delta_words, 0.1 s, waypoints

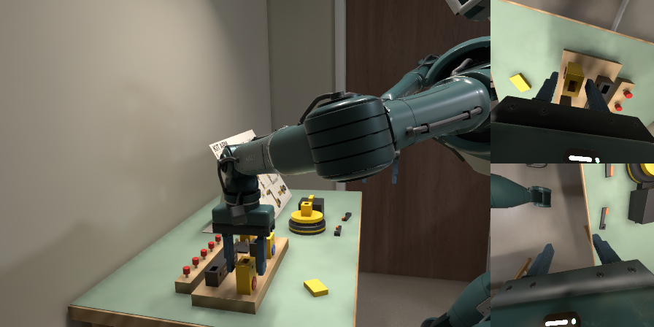R 389 274 1102, 0 100 0, -95 0 31, 74. L -15 330 679, 0 100 0, -95 0 30, 52. Base. Camera 1164, -1 18 98, 100 5 0

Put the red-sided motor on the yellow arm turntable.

R right 0 tipaway 0 L right 0 tipaway 0 close 52 B500500500
